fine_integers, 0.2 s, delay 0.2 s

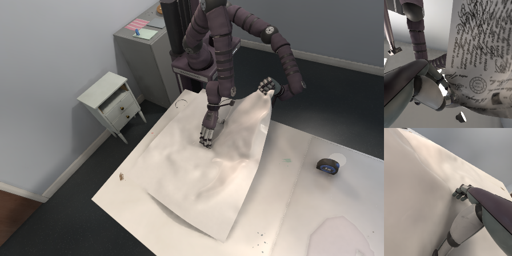R 388 -524 895, 21 -2 -98, 6 -100 3, 114, tips 16 -48 120, 21 134 124, 4 134 123, -12 134 119, -31 134 100. L 544 -327 1093, 19 -83 52, 93 -2 -38, 0, tips 15 -34 140, 16 -43 142, 7 -38 65, -9 -36 58, -23 -35 52. Camera 664 -994 1754, -40 42 -81, 83 54 -13
38825,-52387,89503,30978,955,3229,11420,1562,-4847,12000,2079,13359,12376,384,13431,12323,-1221,13433,11882,-3097,13365,10012,54366,-32739,109305,5028,10548,-16166,0,1461,-3435,14020,1591,-4328,14157,686,-3783,6534,-905,-3620,5769,-2328,-3522,5183

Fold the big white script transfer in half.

38980,-52196,90671,31027,1044,3247,11420,1551,-4824,12050,2162,13331,12404,410,12847,12599,-1217,13431,11881,-3135,13324,9967,54398,-32785,109285,5032,10549,-16173,0,1529,-4439,13742,1741,-3307,13698,680,-3789,6533,-903,-3628,5771,-2330,-3496,5252
